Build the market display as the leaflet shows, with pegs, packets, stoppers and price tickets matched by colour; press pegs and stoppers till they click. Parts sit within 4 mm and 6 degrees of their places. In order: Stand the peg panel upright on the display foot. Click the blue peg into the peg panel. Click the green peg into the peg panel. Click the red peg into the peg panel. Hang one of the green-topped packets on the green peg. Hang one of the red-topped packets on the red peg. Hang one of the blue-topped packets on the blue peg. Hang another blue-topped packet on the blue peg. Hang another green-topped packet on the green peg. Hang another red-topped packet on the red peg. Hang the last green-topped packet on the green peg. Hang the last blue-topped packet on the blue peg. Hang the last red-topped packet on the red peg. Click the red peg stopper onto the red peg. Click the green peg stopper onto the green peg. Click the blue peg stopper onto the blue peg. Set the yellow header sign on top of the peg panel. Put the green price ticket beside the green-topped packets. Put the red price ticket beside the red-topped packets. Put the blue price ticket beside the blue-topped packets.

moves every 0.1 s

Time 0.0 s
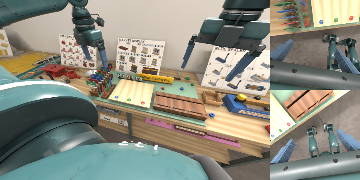C544 R549542312501600501581500441110e592516258 L451550348501600500581499441110e391511306 E536544

hold
E490499
E466497
E437495
E420494
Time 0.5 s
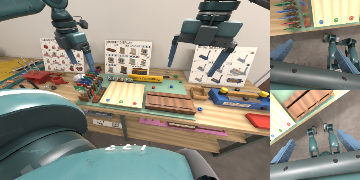C543 R540542317501600501587500451110e588516269 L438551342501600500587499451110e383511293 E530543

E424495
E449496
hold
hold
hold
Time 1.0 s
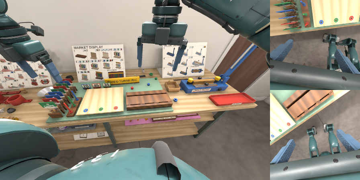C542 R515542326500600502597500475110e575516292 L411551323501600500597499476110e371512261 E514542

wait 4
L499501501
L496505504501500501500
L493510507503501502500
L489515511505502504500
L486519514506503505500
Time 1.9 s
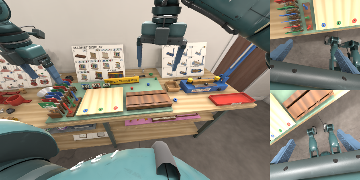C542 R515542326500600502597500476110e575516292 L408555325498600504597503475110e370514261 E514542

L485524517507505506500e494519503
L485527520508506507500e493524505
L486529524510508508500e494525506
L489530526511510510500e495523506
L494530528512513511500e497524509
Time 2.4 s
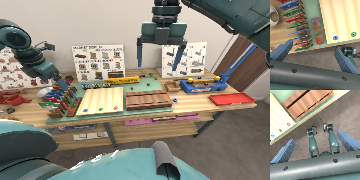C542 R515542326500600502597500476110e575516292 L400570337486597521591521464110e366526263 E514542

L499529530512516512500e498527512
L506526532513518513500e499527514
L515522533514520513500e502524517
L524517532515523514500e503523518
L531513530515524514500e504524518
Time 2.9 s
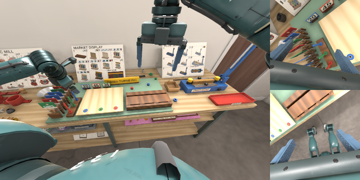C542 R515542326500600502597500476110e575516292 L406583354477583551566552445110e367540272 E514542

L538508528516525513500e506522519
Re501499499 L544503525516525513500e508517519
L548498520516525512500e508513519
L548494516515524511500e509511518
L547493510514522510500e508509516
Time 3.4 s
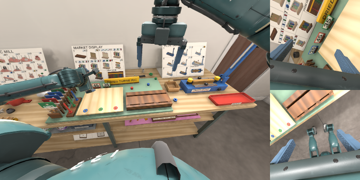C542 R515542326500600502597500476110e575516292 L429584366490560579523579443110e371549282 E514542

L544492506513519509500e507506515
L539492502511516507500
L531493500509513506500
L523495499507510504500
L515497499505507502500
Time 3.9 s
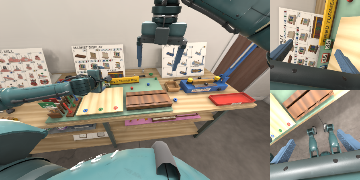C542 R515542326500600502597500476110e575516292 L447580367507544589499590456110e375553289 E514542

L507499499502503501500e501498502
hold
hold
hold
hold
hold
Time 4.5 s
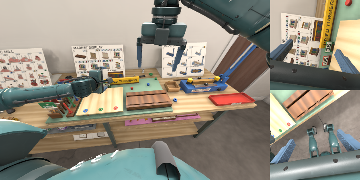C542 R515543326500600502597500476110e575516292 L450580367510542590496591459110e375553289 E514542

R521503492503500502500e529497487 L498509493505499500500
R543506484506500505500e557490470 L496519485510498500460
R553507480507501506500e566491459 L498524476512499499460
R551506480507501506460e560501458 L498526472511499499460
R550505480505500505460e552511459 L497528467510500498460
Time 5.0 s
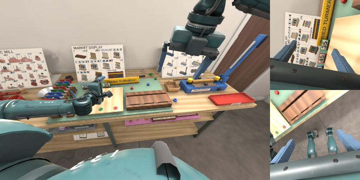C542 R532545319494599510597509475110e600514277 L448588359508529595497596471092e374557286 E514542

R552503478503500503460 L498527464510501499460
R553501476500500500460 L499525464509501499460
R553500476497500498460 L499522467508501499460
R553499476494500496460e523505463 L497517475507501500460
R554497475493500494461e518497461 L498512483505501500468
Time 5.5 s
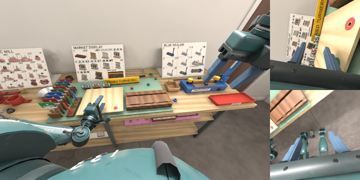C542 R563546306492599511596510475064e619521255 L447603340510512599499599489043e374565281 E514542

R554496475493500494500e515496460 L499506492
R554497475494500495500e513499460
R553498477496499496500e512504462 L500500500
R550499479497499497500e510510468
R538500484e506508476
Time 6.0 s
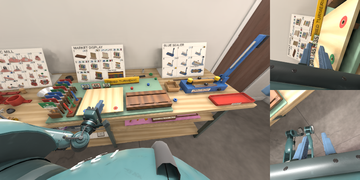C542 R591545293499600503597501476034e626522234 L447604337511510599499600491020e374566281 E514542

R525501490e503504484
R512500496e501501492
R504500499
hold
hold
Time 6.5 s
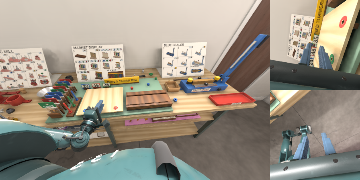C542 R598545290500600502597500476034e627523230 L447604337511510599499600490020e374566281 E514542

hold
B500499501
B500495507
B500488517
B499480529
B499474538
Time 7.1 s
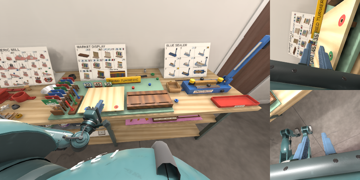C542 R598545290500600502597500476034e627523230 L447604337511510599499600490020e374566281 E514542

B500470543
B500470544
B500473540
B500478532
B500486521
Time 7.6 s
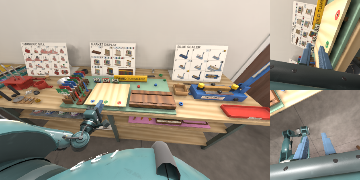C542 R598545290500600502597500476034e627523230 L447604338511510599499600490020e374566281 E514542

hold
hold
hold
hold
hold
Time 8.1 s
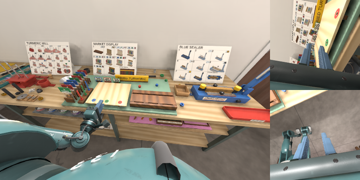C542 R598545290500600502597500476034e627523230 L447604337511510599499600490020e374566281 E514542

hold
hold
L501513503498500500500
L501525506495500500500
L501526508495500500500
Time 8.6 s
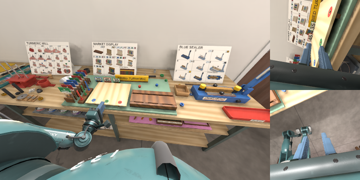C542 R598545290500600502597500476034e627523230 L447609339511513599499599487020e375568282 E514542

L501520509496500501500
L501513511
L501507513499500500500
L501502512
L501500510
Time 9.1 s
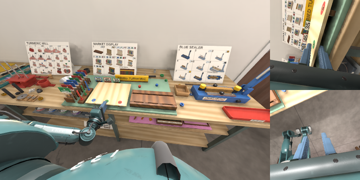C542 R598545290500600502597500476034e627523230 L448616345511516598499599484020e377570284 E514542

L500500507
L500500504500500500480
L501500502
hold
L500500501
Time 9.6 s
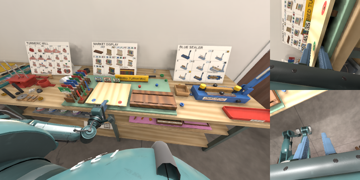C542 R598545290500600502597500476034e627523230 L448616347511517598499599483019e378570284 E514542

hold
hold
hold
hold
hold
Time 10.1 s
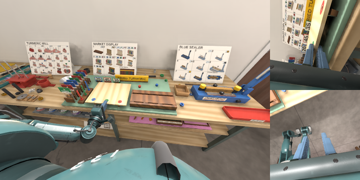C542 R598545290500600502597500476034e627523230 L448615347511516598499599484010e378570284 E514542

L500489500497500500500
L500476501495500501500
L501471501494500501500
L501474500494500500500
L501479500496500500500
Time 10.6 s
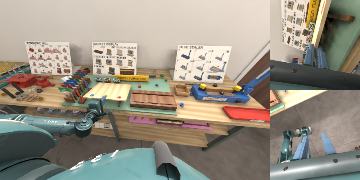C542 R598545290500600502597500476034e627523230 L448605347510524596498597476008e375563283 E514542

L500484500499500500500
L500491500
hold
hold
hold
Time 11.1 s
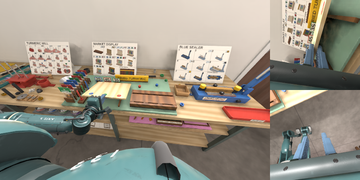C542 R598545290500600502597500476034e627523230 L448601347510526596498597474008e374561283 E514542

L505483506495500501500
L510468511488500501500
L512460511486500501500
L512462510486500501500e506486516
L513462511486500501500e511487522
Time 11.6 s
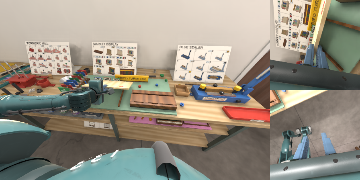C542 R598545290500600502597500476034e627523230 L453584353509549587495587451008e375555288 E514542

L515462512485500501500
L518462512482500502500
L522461511480500502500
L527462511478499501500
L530464512476497501500
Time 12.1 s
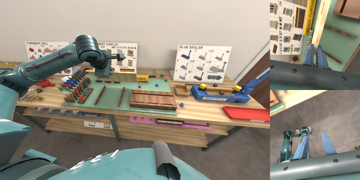C542 R598545290500600502597500476034e627523230 L463566359506576564494565424008e390548308 E514542

L534468511475494500500e556472541
Re500499498 L537472511476491499500e555461531
L536478511478486498500e552458521
L533483511480481497500e550458513
L531488510482477496500e545462506
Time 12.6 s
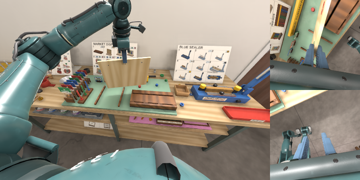C542 R598545290500600502597500476034e627523229 L484552365499598519518519403008e420529323 E514542

L529491509485473496500e543468502
L526494507489470496500e537477500
L525496505493468496500e534488501
L523498501496467497500e528496501
L523498498497466498500e524497500
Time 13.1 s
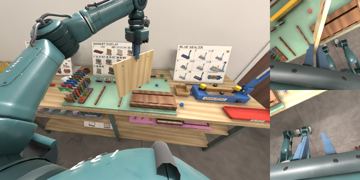C542 R598545290500600502597500476034e627523229 L498550368501600501570500429008e440519324 E514542

L522498496499465499500e521497499
L521499495500464499500e518497499
L521500495500464499500e517497498
L521499495500465500500e520497497
L520499495500465500500e519497497
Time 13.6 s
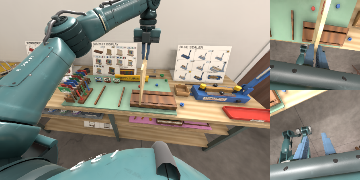C542 R598545290500600502597500476034e627523229 L508549366501600501598499481008e450517323 E514542

L518499496500465500500e517498497
L517500497500465499500e517498497
L516501497500465499500e516498497
L514500498500465500500
L513500498500465500500
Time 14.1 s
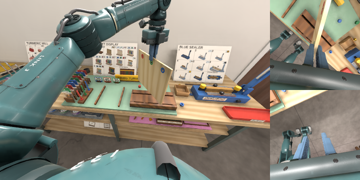C542 R598545290500600502597500476034e627523229 L517550364501600501589499546008e459517321 E514542

L513501498500465500500
L513501498500465500500
L511502499500465499500
L509504499499466499500
L505506499499469498500e501501501
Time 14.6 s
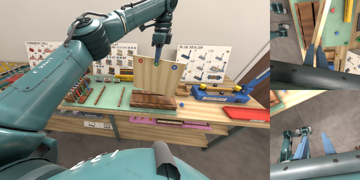C542 R598545290500600502597500476034e627523229 L524552363501600500536499593008e466518319 E514542

L502507499500474498500e494499503
L499506500500480498500
L498504500499487499500
L499502500499494500500
L500500500500498500500
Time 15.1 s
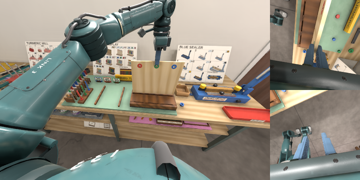C542 R598545290500600502597500476034e627523229 L524555363503600500510499599008e463519320 E514542

hold
hold
hold
L501501499
L501503499
L501504500
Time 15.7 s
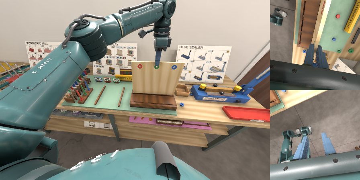C542 R598545290500600502597500476034e627523229 L524555363503600501510499599008e463519320 E514542

L500504500
L500504500
L498503500
L497503500
L497503500
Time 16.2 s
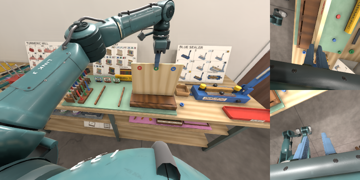C542 R598545290500600502597500476034e627523229 L524558363503600501510499599008e462520321 E514542

L498503500
L499504500
L500504500
L501504500500500501500
L502504499
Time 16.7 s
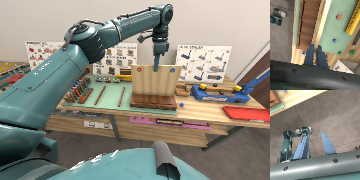C542 R598545290500600502597500476034e627523229 L523561363503600501510499599008e461522322 E514542

L502504499500500502500
L502504499
L502504500
L502504500500500501500
L502504499
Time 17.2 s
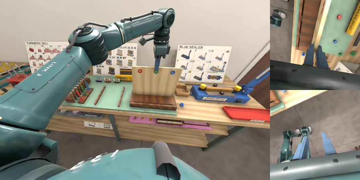C542 R598545290500600502597500476034e627523229 L525563363501600501510499599008e463523321 E514542

L501504499
L500504500
L500504500
L500504500
L500505500
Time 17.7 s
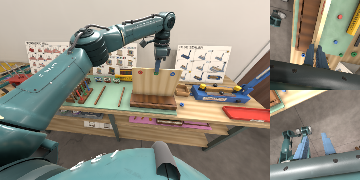C542 R598545290500600502597500476034e627523230 L525565363501600501510499599008e463524322 E514542

L500499500
hold
hold
hold
hold
hold
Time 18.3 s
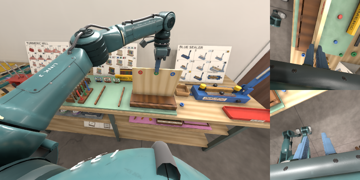C542 R598545290500600502597500476034e627523229 L525565363501600501510499599008e463524322 E514542

L500500500500500500522
hold
hold
hold
hold
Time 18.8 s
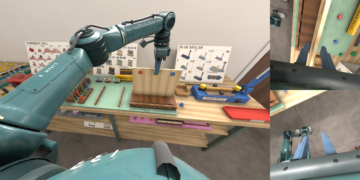C542 R598545290500600502597500476034e627523229 L525565363501600501510499599030e463524322 E514542

hold
R499500501 L500499500
R487503514500507500500 L499491500
R471506530500517500500 L498482500
R462507540499521499500 L479480503501507500500
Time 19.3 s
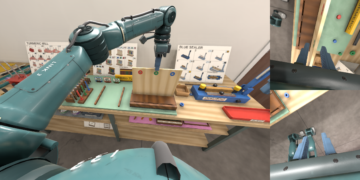C542 R592546296501600502594500465034e625520236 L525561363501600501510499599030e463522321 E514542

R460506542499522499500e480478545 L455485507501516500500
R459506542498523499500 L440490509501520500500
R459506542497523498500 L438495507501522501500e441498504
R461507541496523498500 L439501507501523501500e444501500
R461506540496524498500 L439505507500523501500e447506497
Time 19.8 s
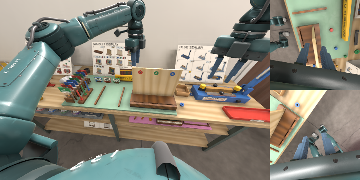C542 R571550318504600495571494430034e611510262 L496557367501600504545496589030e435521324 E514542

R461506540495524498500 L439510508499523501500e452509495
R459505540496524498500 L440513508499523501500
R459506540498524499500 L441517509499523501500
R460506540499524499500 L442519509499523501500
R460506541501524499500 L443523509499522501500
